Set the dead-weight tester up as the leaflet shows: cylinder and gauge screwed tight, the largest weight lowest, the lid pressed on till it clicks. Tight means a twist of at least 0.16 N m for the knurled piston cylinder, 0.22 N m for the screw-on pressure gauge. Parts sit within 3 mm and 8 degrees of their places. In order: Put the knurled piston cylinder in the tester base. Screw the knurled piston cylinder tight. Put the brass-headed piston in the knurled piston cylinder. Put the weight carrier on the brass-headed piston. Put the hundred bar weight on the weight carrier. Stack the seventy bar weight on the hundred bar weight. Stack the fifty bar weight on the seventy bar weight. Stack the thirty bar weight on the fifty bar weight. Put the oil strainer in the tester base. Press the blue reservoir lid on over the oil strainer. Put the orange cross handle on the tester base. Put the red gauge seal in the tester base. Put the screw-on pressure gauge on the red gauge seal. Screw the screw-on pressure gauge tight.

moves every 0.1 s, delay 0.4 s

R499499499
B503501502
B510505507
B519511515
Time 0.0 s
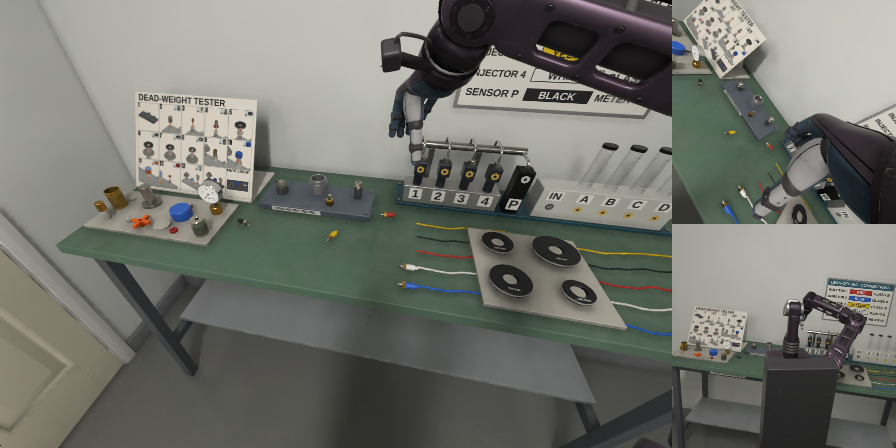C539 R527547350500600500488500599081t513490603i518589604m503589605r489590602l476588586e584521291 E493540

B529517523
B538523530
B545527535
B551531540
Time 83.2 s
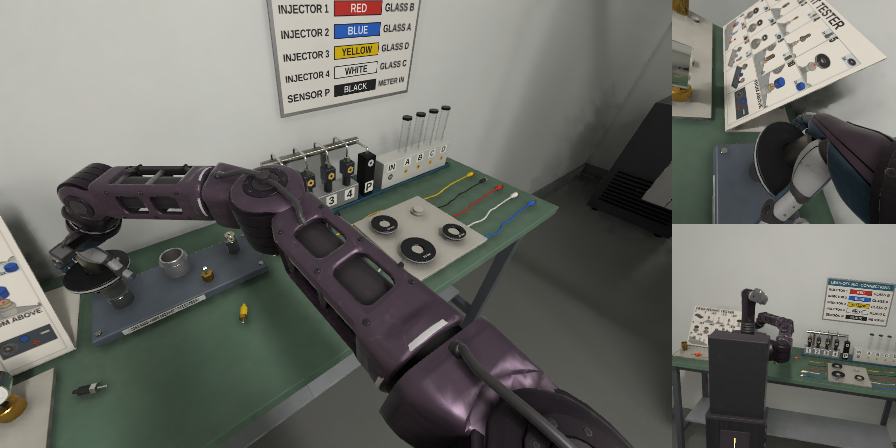C538 R396600334503600499402503519081t512471591i518608592m504608592r490609589l475603572e483552319 E461539

R504473499t500499499i500501499m500501499r500501499l499502498
R514463501500501500500
R526457504500502500500
R535456505500503500500e535471516
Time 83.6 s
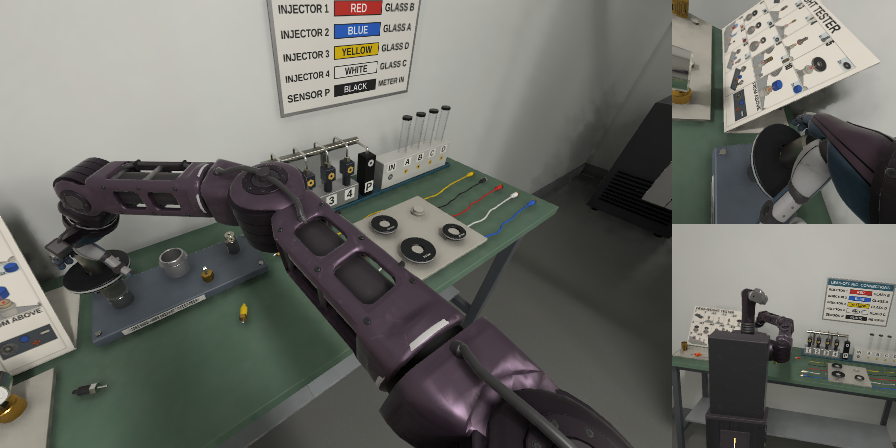C539 R396597334503600499402503519081t512470591i518608592m504608592r490609589l475603572e483551319 E461539

R543464508500503499500e542474517
R549476511499504499500e548481518
R554488514499505499500
R556494514499505499500
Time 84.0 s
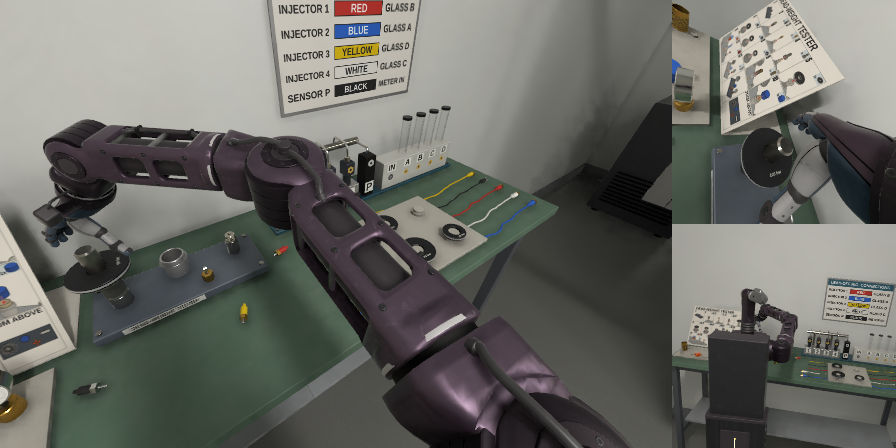C538 R403583335503600499402503521081t512470590i518609591m504609592r490610588l474605570e488544321 E461539

R557497512500505499500
R557499510500505499500
R558500511500505499500e555501505
R558500512499505499500e554502501
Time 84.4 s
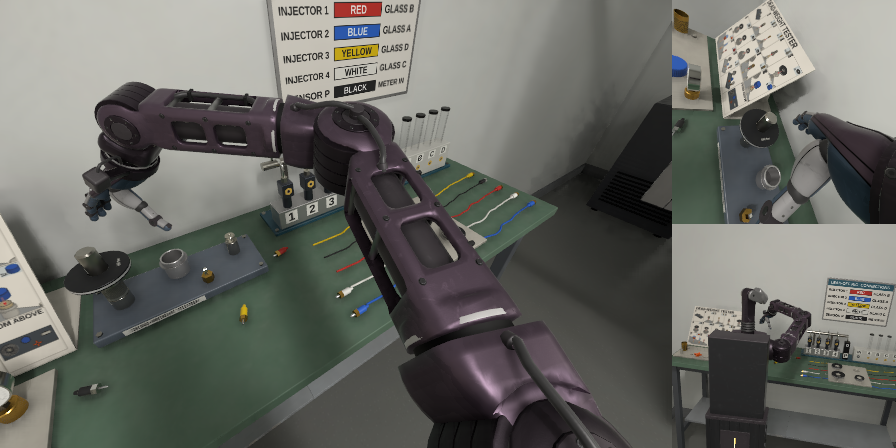C538 R422575340503600499404503527081t512470590i518609591m504609591r490610588l474605570e506537328 E461539

R558500513499505498500e553504498
R557500513499505498500e550508496
R557500513500505499500e550509493
R557500512500506499500
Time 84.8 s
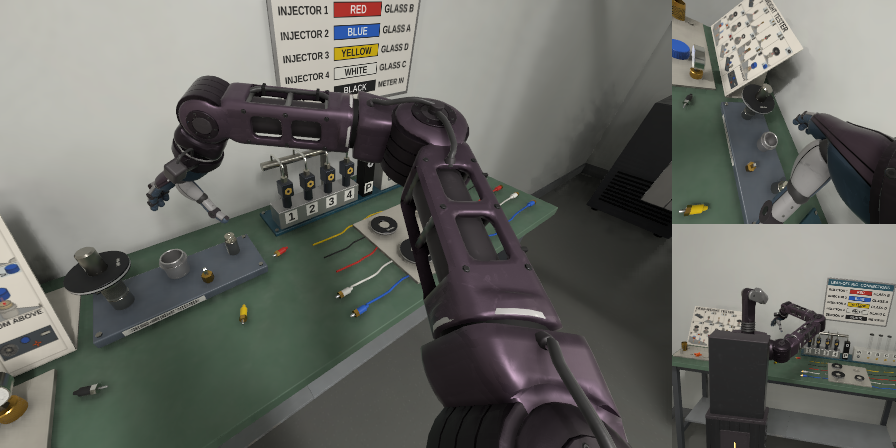C539 R444575345503600499406504533081t512470590i518609591m504609591r490610588l474605570e527537332 E461539

R557500512500506499500
R556499512500505499500
R555499512499505499500
R556500512499505499500
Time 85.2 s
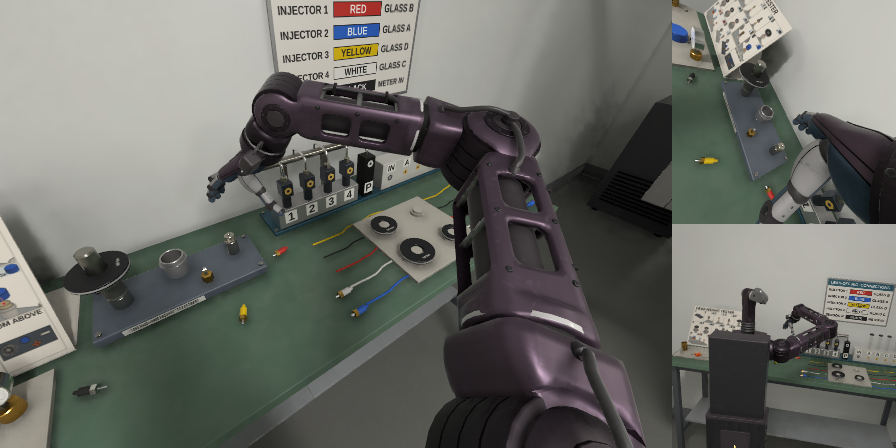C539 R466575350504600498408504539081t512470590i518609591m504609591r490610588l474605570e547539330 E461539

R555503512500505499500
R554507512500505499500
R552513511500505498500
R551520511500505498500
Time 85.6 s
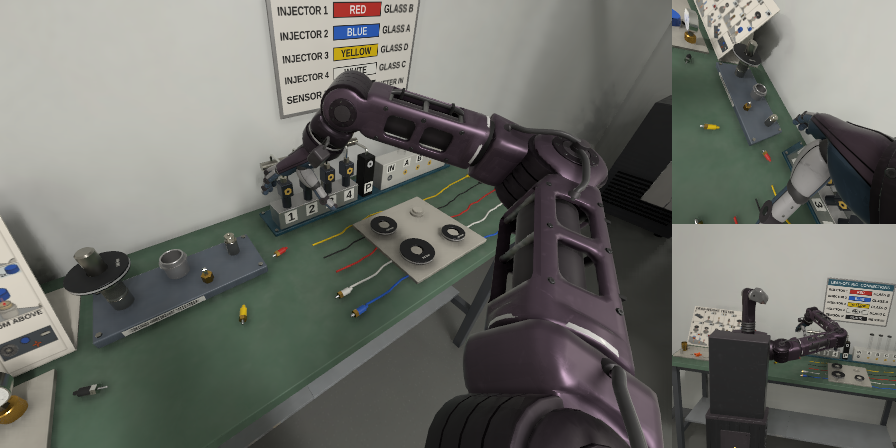C539 R488575355504600497411505546081t512470590i518609591m504609591r490610588l474605570e565545325 E461539

R549526511500505499500
R547530511500506499500
R546533510499506499500
R545534510500505499500e518515478
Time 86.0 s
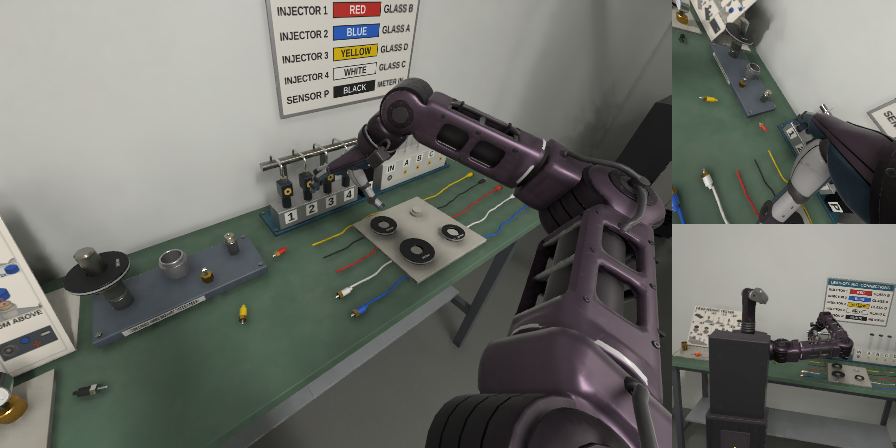C539 R509578360505600497415506552081t512470590i518609591m504609591r490610588l474605570e578552317 E461539

R545533510500505499500e515515479
R545532511500505499500e513515481
R542530510500505500500e510511485
R538529508500504500500e509507486
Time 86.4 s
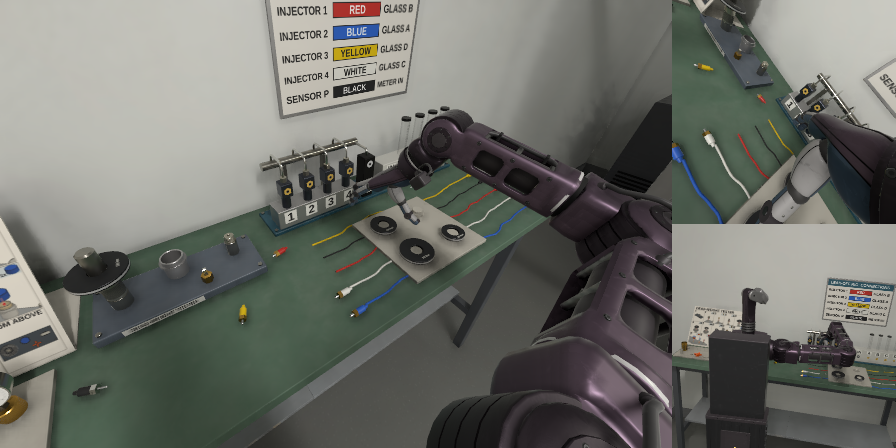C538 R527590364506600496419507558081t512470590i518609591m504609591r490610588l474605570e588558308 E461539

R531527506500504499500
R522524504
R512519503
R504511501
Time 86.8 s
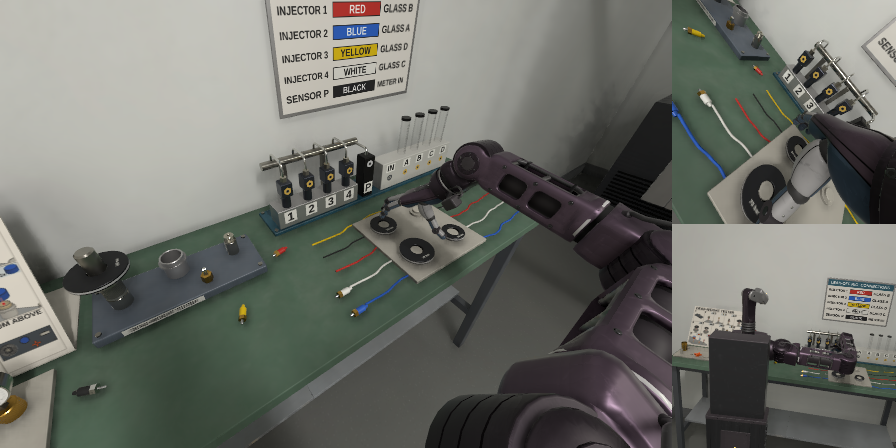C538 R545603368505600495423507563081t512470590i518609591m504609591r490610588l474605570e593563301 E461539

R500505500
hold
hold
hold
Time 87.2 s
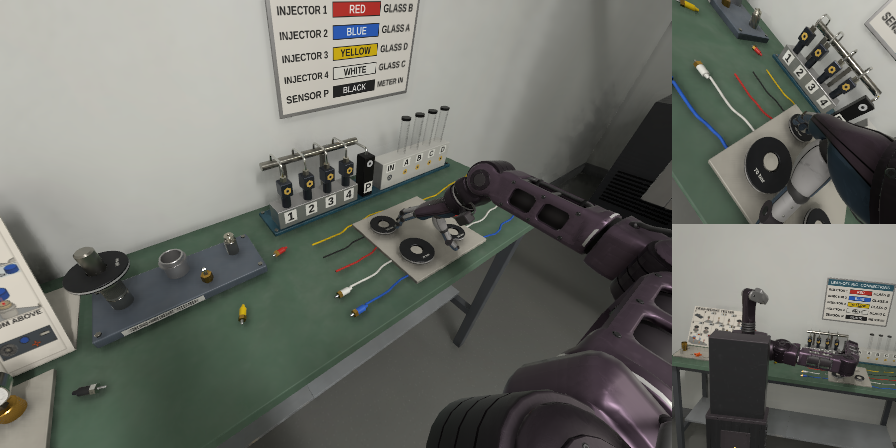C538 R553611370506600495425508565081t512470590i518609591m504609591r490610588l474605570e595564298 E461539

hold
hold
R498500500
R497500500
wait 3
R500508500
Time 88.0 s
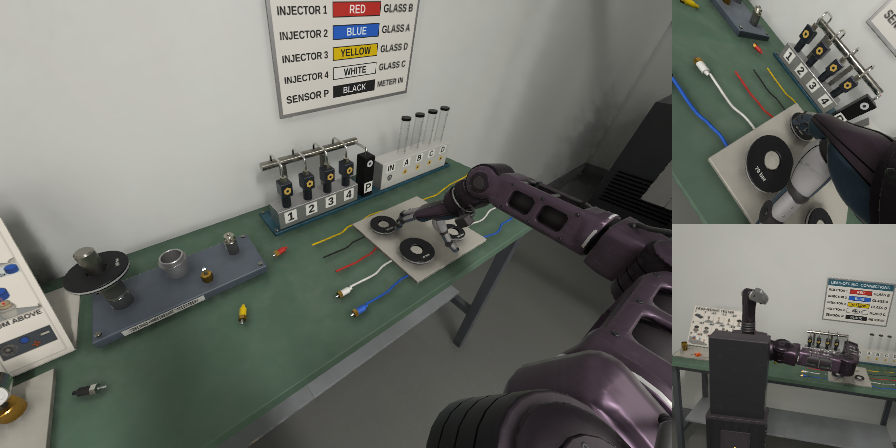C538 R553612370506600495425508565081t512470590i518609591m504609591r490610588l474605570e595564298 E461539

R500517501
R499522501
R499521500
R499517499
R499512500
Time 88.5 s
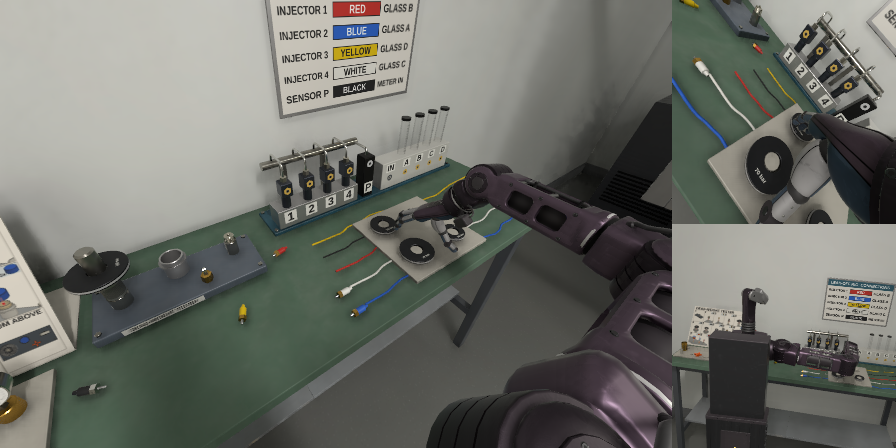C538 R553613370506600495425508565081t512470590i518609591m504609591r490610588l474605570e594564299 E461539

R499506500
hold
hold
R499500499t500503503i500493505m500495505r500494505l502495505
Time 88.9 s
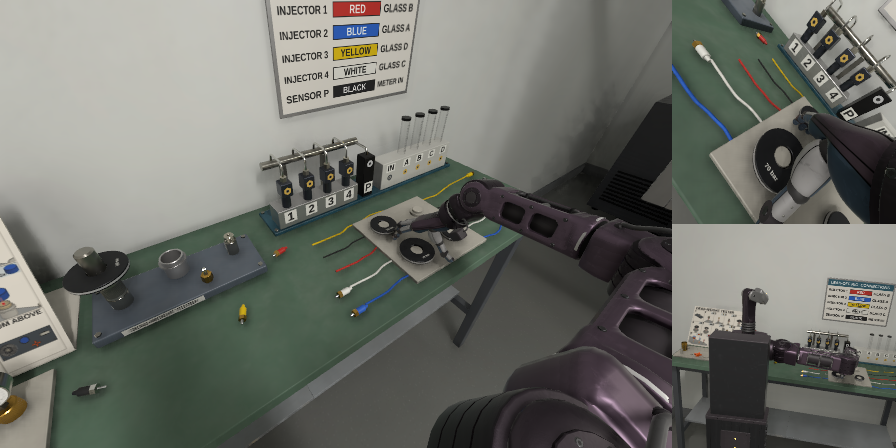C539 R553621371506600495425508565081t512470590i518609591m504609591r490610588l474605570e594564300 E461539

Rt500510508i500487509m500489509r500488509l502490510
Rt500511508i500488509m500488509r500488509l502491509
Rt501509506i500489508m500487508r500488508l501492507
Ri500489507m500487506r500488506l500490508
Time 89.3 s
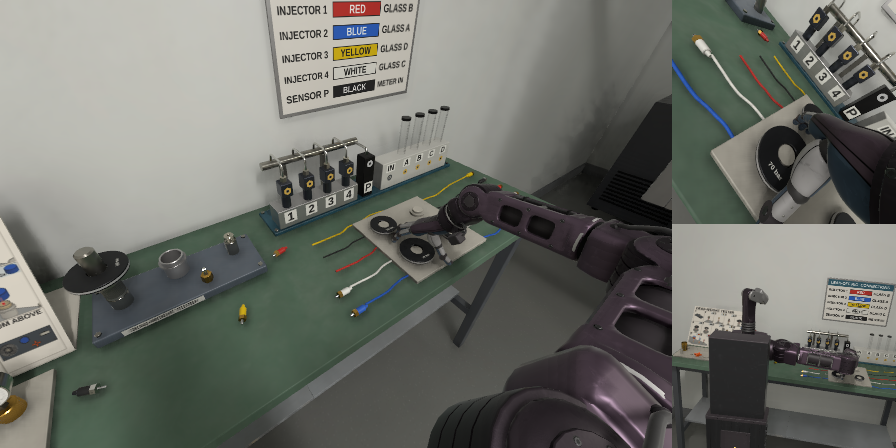C538 R553623371506600495425508565081t512470590i518609591m504609592r490610588l474605570e593564300 E461539

Rt500504502i500499500m499500500r500487504l500490507
Rt500505502m500502498r500488502l500491506
Rt500508504r500502500l501492504
Rt500507503r500503500
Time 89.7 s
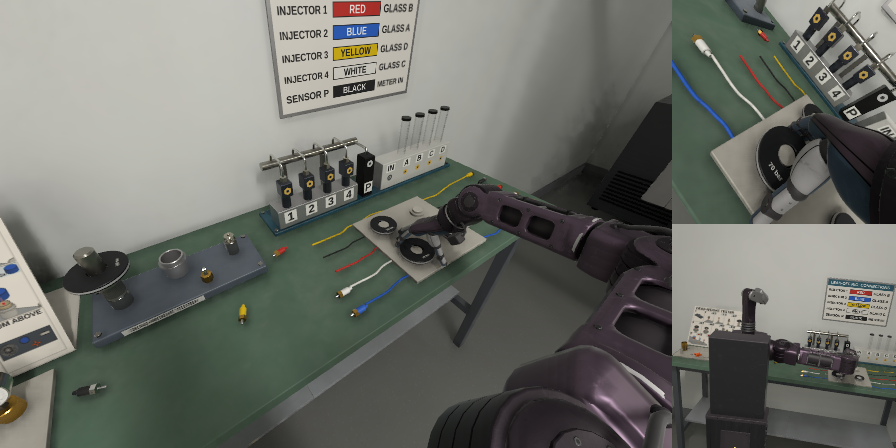C538 R552623371506600495425508565081t513481599i518597601m504596602r490596599l476594581e594564300 E461539

Rt500511503
Rt500511502r500501500
Rt500507501
hold
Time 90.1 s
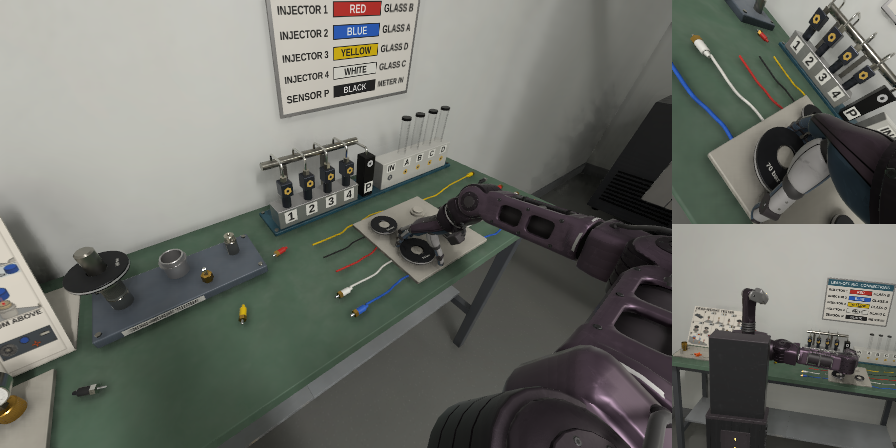C539 R552623371506600495425508565081t513488602i518596600m503597601r489591601l477582589e593564300 E461539

Rt500503500i500497501m500499500r500498501l499508496
Rt500515501i499491503m500496501r501496501
Rt501529499i499485505m500492502r501494502
Rt502538494i499480505m500489502r501494502
Rr500493502
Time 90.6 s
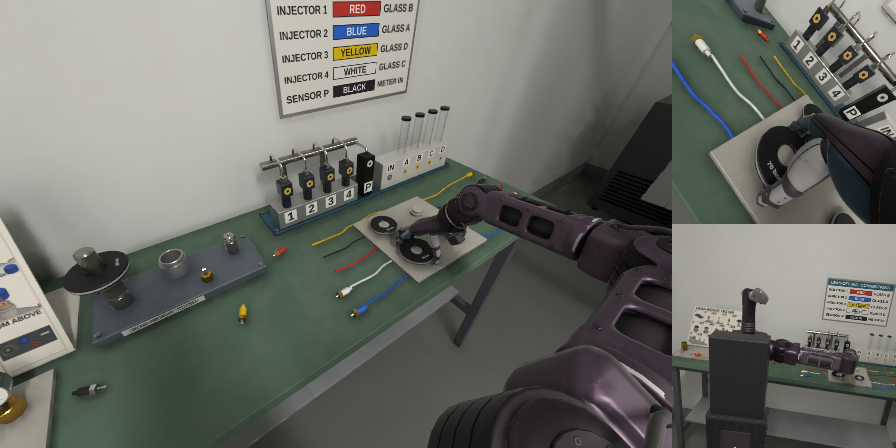C539 R553623371506600495425508565081t513499605i518597600m503597601r489594601l477581589e594564300 E461539

Ri499479505m500489502r500492502
Rr501492502
hold
hold
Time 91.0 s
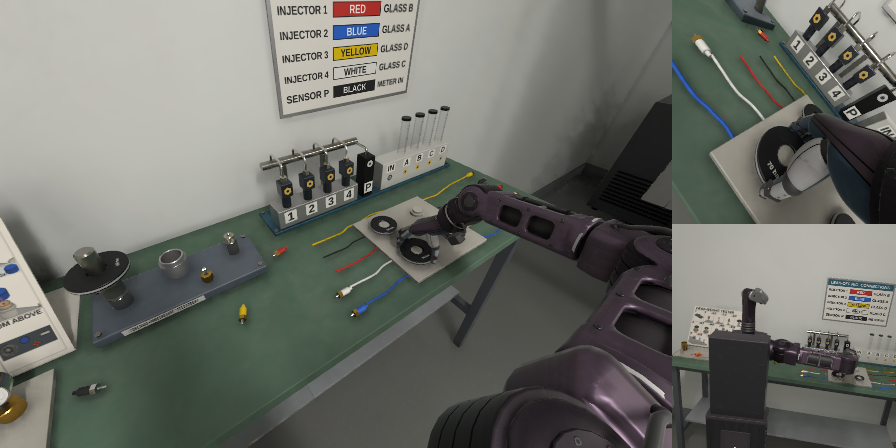C538 R553623371506600495425508565077t513506606i518594601m503595601r489592602l476589585e594564300 E461539

hold
R499499499
R499498500
R499496500
R499493500
R499489500t500536493i499480505m501489502
R497483499
R487472496
R475463493500499500500
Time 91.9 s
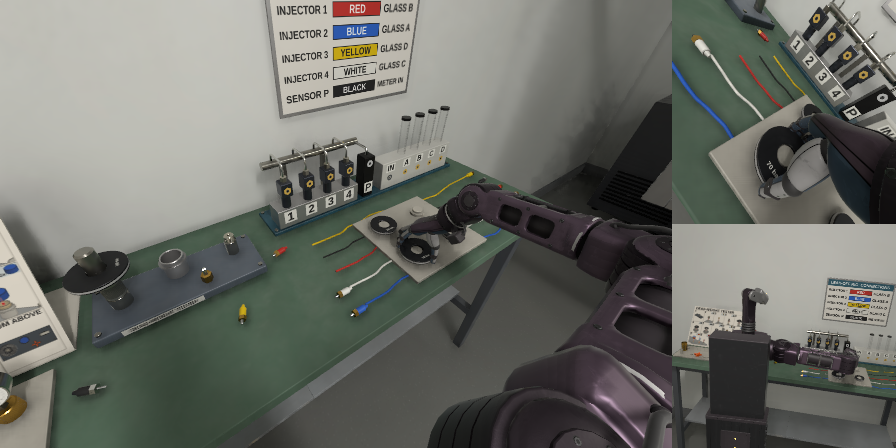C539 R552623371506600495425508565077t514505606i518594601m503595602r489591602l476589585e593564300 E461539

R464456491500497500500
R457456490500496500500
R454456489500496500500
R453457488500497500500
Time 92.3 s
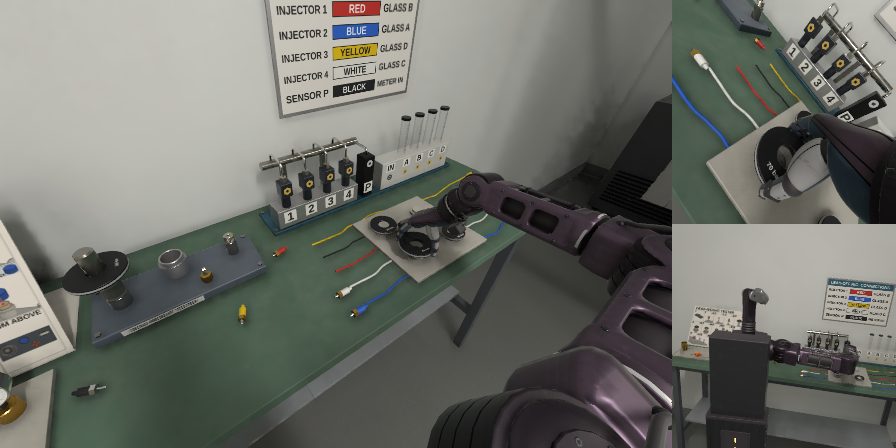C539 R550615370506600495425508565077t513504606i518593602m503594602r489591602l476589585e594563299 E461539

R454457488500497500500
R454457488500496500500
R455458488500496500500
R454460488500496500500
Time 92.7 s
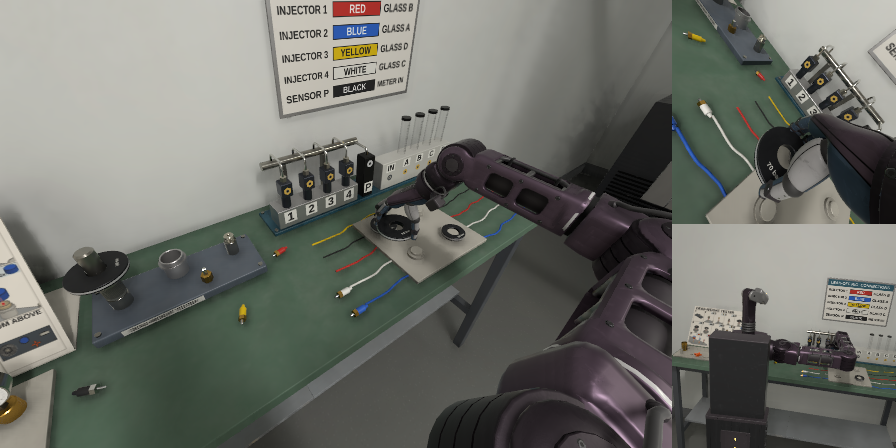C539 R534599367507600495422508562077t513505605i518593602m503594602r489591602l476589585e591561303 E461539

R451464488500496501500e472477522
R447471487500496501500
R444482486501495500500
R441493484500494500500
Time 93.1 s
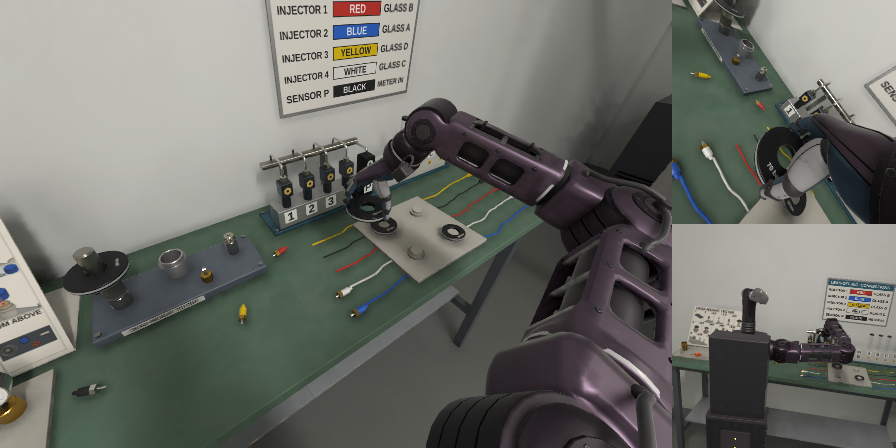C539 R517583362507600496419508558077t513504606i518593602m503594602r489591602l476589585e584556312 E461539

R439498485500494500500t501537493i498482504m501491502r502494501
R439498485500494501500
R439498485500494501500e456483515
R439498486501494501500
